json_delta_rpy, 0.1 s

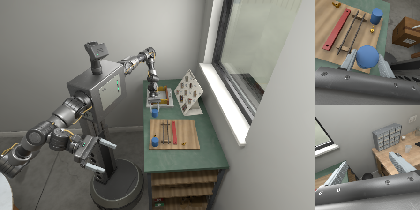R 461 -474 556, 93 21 -31, 21 -98 -1, 110. L 297 324 139, 36 -61 -71, -86 -51 1, 54. Base. Camera 853 -840 1229, -33 71 -62, 91 42 0

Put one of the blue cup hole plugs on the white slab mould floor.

{"left": {"position": {"x": -7.0, "y": 24.6, "z": 4.4}, "rotation": {"roll": -0.3, "pitch": -0.1, "yaw": 4.6}, "grip": 0.41}}
